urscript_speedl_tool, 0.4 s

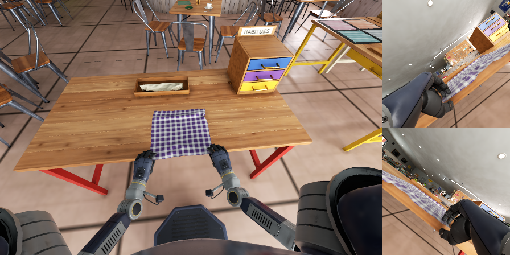R 99 662 316, -22 68 70, -21 -74 64, 18, tips 15 32 124, 21 65 126, 4 66 126, -13 62 121, -27 64 110. L -187 661 287, 8 67 73, -7 74 -67, 17, tips 15 -32 124, 21 -64 126, 4 -64 126, -13 -61 122, -28 -63 109. Base. Head -6 54. Camera 661, 0 81 58, 100 0 0

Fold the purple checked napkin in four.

speedl(in_tool([0.001, 0.006, -0.011, -0.08, 0.01, 0.02]), a=5) # right
rq_move(239) # right
set_thumb([0.001, 0.010, 0.000]) # right
set_index([0.000, -0.019, 0.002]) # right
set_middle([0.000, -0.016, 0.001]) # right
set_ring([0.000, -0.011, 0.000]) # right
set_little([0.000, -0.011, 0.000]) # right
speedl(in_tool([0.003, -0.007, -0.009, 0.07, -0.01, 0.01]), a=5) # left
rq_move(238) # left
set_thumb([0.000, -0.006, 0.002]) # left
set_index([0.000, 0.006, 0.000]) # left
set_middle([0.000, 0.007, 0.001]) # left
set_ring([0.000, 0.008, 0.000]) # left
set_little([0.002, 0.008, 0.000]) # left
set_base([0.000, 0.000, 0.000])
set_head([0.00, 0.00])
